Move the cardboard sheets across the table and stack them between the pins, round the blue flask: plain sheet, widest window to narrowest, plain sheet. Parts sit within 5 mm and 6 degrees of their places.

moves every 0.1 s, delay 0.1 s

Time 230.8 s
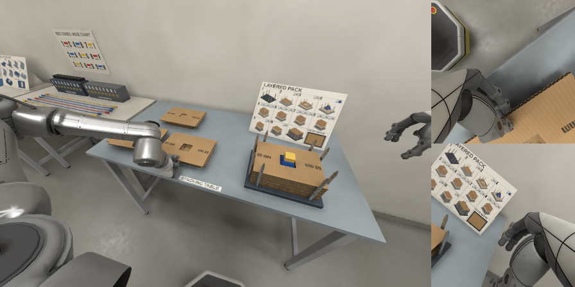C541 R637574329501600508533492594056t513515634i526587635m507587635r489543571e651529214 L454626363529540587513408538003t516463634i525444635m507444634r489455562e373543316 E514541

L501467503512499496500t501478492m499507497r500498499
L504453506507499498500t501478492i499508497
L513450504504500499500t500478492m500505498e504478500
L524455500504500499500t500478492m500505498e513483512
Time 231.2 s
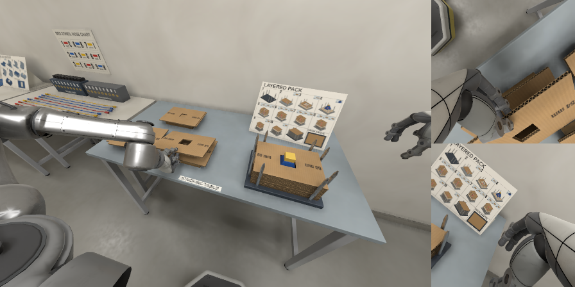C541 R637574329501600508533492594056t513515634i526587635m507587635r489543571e651529214 L455613364530523593507403522002t516463634i525445635m506445633r489453560e370539312 E514541

L536465494505500499500t500478492i498507497
L545473488505500499500t500478492
L548477485505500498500t500478492
L549478484505500498500t500478492e554504543
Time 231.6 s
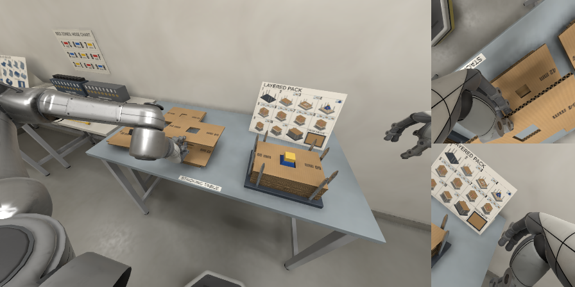C541 R637574329501600508533492594056t513515634i526587635m507587635r489543571e651529214 L469597362531517594505401516002t516463634i525445635m507445633r489453560e379536321 E514541

L550479483505500499500t500478491e562501542
L550481483505500499500t500478491e566502538
L550485482504500499500t499478491e568505533
L551488482504500499500t499478491e574503527
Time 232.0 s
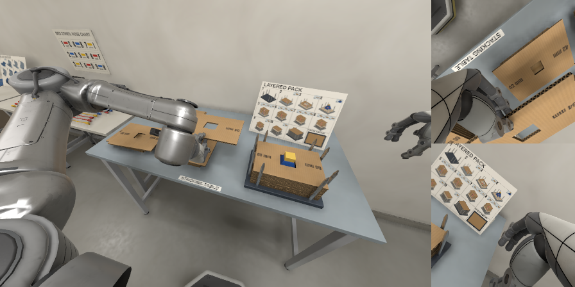C541 R637573329501600508533492594056t513515634i526587635m507587635r489543571e651529214 L490588356531510594504401510002t516463634i525445635m507445633r489453560e403536338 E514541

L551494481t499478492m499505498e573505521
L551497480t499478492e574506513
L551499479501500499500t499478491e572497507
L551500479t499478491e572488499
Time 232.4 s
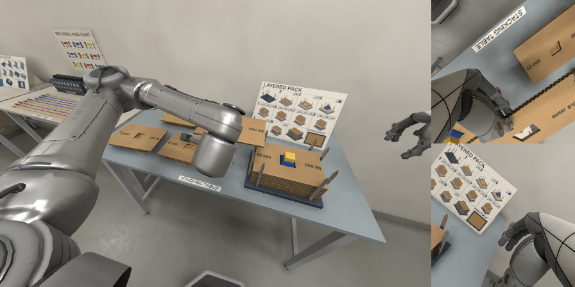C541 R637574329501600508533492594056t513515634i526587635m507587635r489543571e651529214 L512585348531507595503400506002t516463634i525445635m506445634r489453560e435538347 E514541

L551501479t499478491e571480491
L550501479t498478492m500505498e565483487
L550501479t498478492e560482483
L550500480501501499500t498478492e558489480
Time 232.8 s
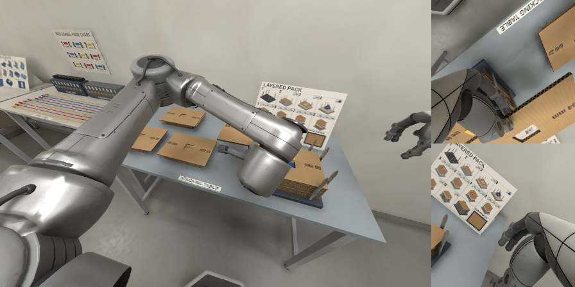C541 R637574329501600508533492594056t513515634i526587635m507587635r489543571e650529214 L534586339530506595503400505002t516463634i525445635m506445634r489453560e464531345 E514541

L550500480t498478491e552501481
L549501480t498478491e546506481
L544501482t498478491
L535500486500501500500t497478491
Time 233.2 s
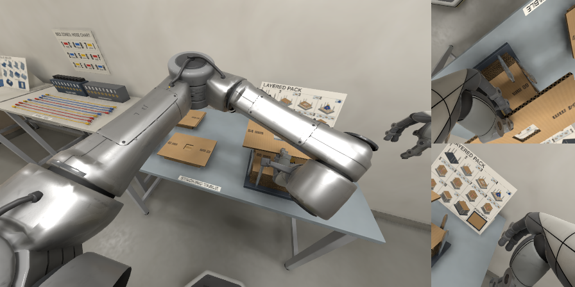C541 R637574329501600508533492594056t513515634i526587635m507587635r489543571e650529214 L556586331530505595502400504002t516463634i525445635m507445634r489453560e488530336 E514541

L519499492t497478491
L505499497t497478491i499507497
Lt497478491
L498499500t497478491m500505498
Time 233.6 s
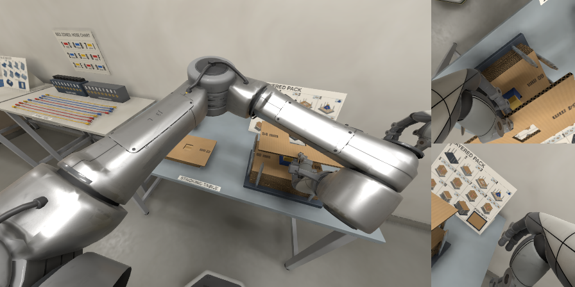C541 R636574329501600508533492594056t513515634i526587635m507587635r489543571e650529215 L566587327530505595503400504002t516463634i525445635m507445634r489453560e496531332 E514541

Lt497478491i498506497
Lt497478492i498506498
L499502500498500499500t497478492
L499509501494501498500t496478492
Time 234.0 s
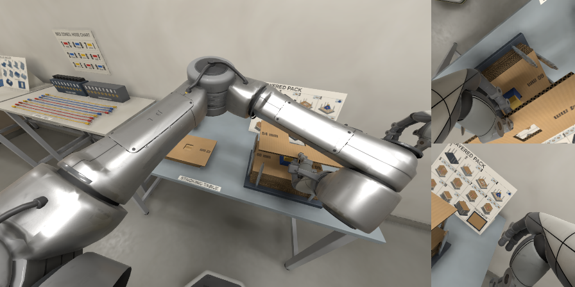C541 R637574329501600508533492594056t513515634i526587635m507587635r489543571e650529214 L566587327531505595503400505002t516462634i526445634m507444634r489453560e496531332 E514541

L498518501493502498500t496479492i498507497
L498525500t496479491
L499527499498501500500t496479491
L499526499497500501500t496479491
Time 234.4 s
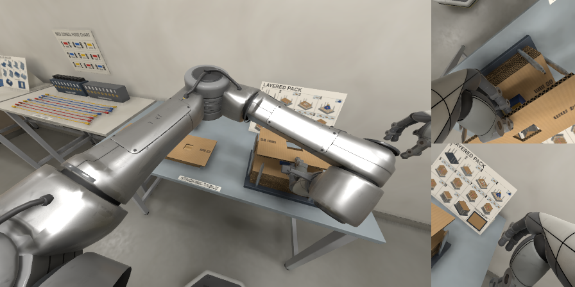C541 R637574329501600508533492594056t513515634i526587635m507587635r489543571e651529214 L567594328533511594501401512002t516462634i526445635m507444634r489453560e494536334 E514541

L499523499496500501500t496478492
L498520499497500501500t496478492i498506498
L498515499498500501500t496478492
Lt496479491
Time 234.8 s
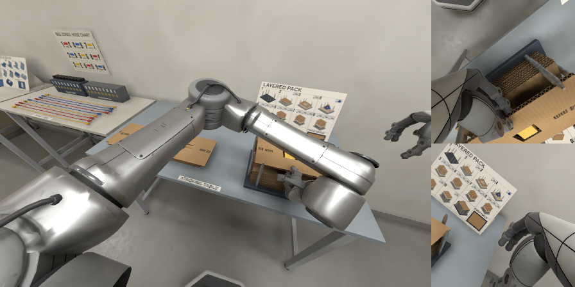C541 R637574329501600508533492594056t513515634i526587635m507587635r489543571e650529214 L567605328532516593502401516002t516462634i526444635m507444634r489453560e494543335 E514541

Lt496479492i498507497
Lt496479492
Lt495479492
Lt495479491
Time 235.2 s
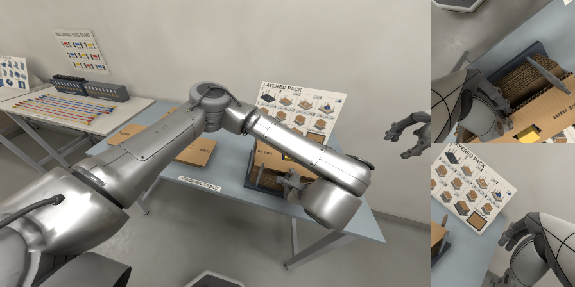C541 R637574329501600508533492594056t513515634i526587635m507587635r489543571e650529214 L566607328532517593503402517002t517462634i525444635m507444634r489453560e494545335 E514541

Lt495479491
L498499500t495479491
Lt495479492
Lt495479492
